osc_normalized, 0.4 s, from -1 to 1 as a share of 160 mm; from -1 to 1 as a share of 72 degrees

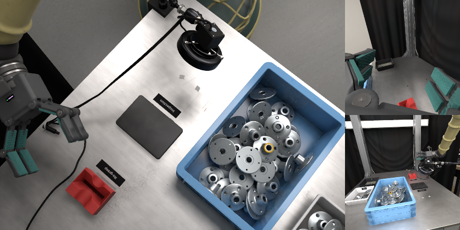R 857 -271 1049, 82 56 -9, 50 -78 -38, 108. Camera 930 -60 1697, -24 -2 -97, -7 100 0

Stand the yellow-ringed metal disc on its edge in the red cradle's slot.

[0.093, 0.441, -0.107, -0.075, 0.093, -0.022, -0.81]
